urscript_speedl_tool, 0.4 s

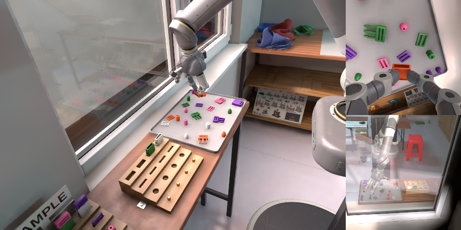R 66 451 853, 15 96 22, -53 -11 84, 11, tips 0 -19 176, 30 110 168, 0 15 178, -30 115 165. Camera 552, -5 56 83, 100 8 0

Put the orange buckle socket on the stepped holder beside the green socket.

speedl(in_tool([0.106, -0.076, -0.072, -0.14, 0.41, 0.37]), a=5)
rq_move(255)
set_thumb([0.000, 0.000, 0.000])
set_index([0.000, 0.000, 0.000])
set_middle([0.000, 0.000, 0.000])
set_ring([0.000, 0.000, 0.000])
